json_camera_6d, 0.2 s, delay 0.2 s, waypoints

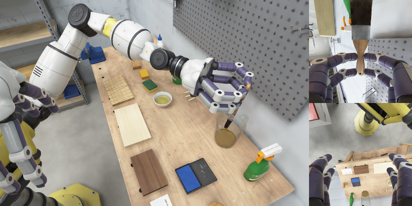R -320 100 489, 7 69 72, -24 -69 68, 202, tips 29 -117 235, 29 116 235, -29 116 235, -29 -116 235. L 307 -23 602, 81 45 -39, 59 -61 53, 16, tips 30 21 209, 29 -21 209, -29 -24 209, -29 24 209. Camera 788, -7 -69 -72
{"right": {"position": [-0.320, 0.100, 0.489], "rotation": [-0.968, 0.221, -0.118, -0.240, -0.689, 0.684], "gripper": 0.202, "thumb": [0.029, -0.117, 0.235], "index": [0.029, 0.116, 0.235], "middle": [-0.029, 0.116, 0.235], "ring": [-0.029, -0.116, 0.235]}, "left": {"position": [0.307, -0.023, 0.602], "rotation": [-0.002, 0.657, 0.754, 0.590, -0.607, 0.532], "gripper": 0.016, "thumb": [0.030, 0.021, 0.209], "index": [0.029, -0.021, 0.209], "middle": [-0.029, -0.024, 0.209], "ring": [-0.029, 0.024, 0.209]}}

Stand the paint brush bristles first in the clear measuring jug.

{"right": {"position": [-0.320, 0.100, 0.488], "rotation": [-0.968, 0.222, -0.116, -0.240, -0.689, 0.684], "gripper": 0.202, "thumb": [0.029, -0.117, 0.235], "index": [0.029, 0.116, 0.235], "middle": [-0.029, 0.116, 0.235], "ring": [-0.029, -0.116, 0.235]}, "left": {"position": [0.331, -0.037, 0.612], "rotation": [-0.002, 0.659, 0.752, 0.483, -0.658, 0.578], "gripper": 0.001, "thumb": [0.030, 0.014, 0.206], "index": [0.029, -0.010, 0.204], "middle": [-0.029, -0.012, 0.204], "ring": [-0.029, 0.011, 0.204]}}
